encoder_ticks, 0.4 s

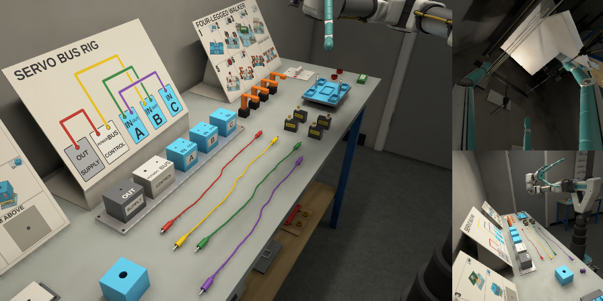R joints 82 59 -71 124 -5 39 -7, 368 51 493, -22 97 9, -93 -19 -31, 175, tips 0 -96 200, 83 48 200, -83 48 200. Torso joints 330. Base. Camera 215 674 610, 39 -72 -57, -88 -47 -1
2982,2716,1241,3454,1987,2493,1973,175,0,-96,200,83,48,200,-83,48,200,330,0,0,2048

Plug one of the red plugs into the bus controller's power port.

3062,2646,1091,3428,2377,2336,2377,175,0,-96,200,83,48,200,-83,48,200,330,0,0,2048
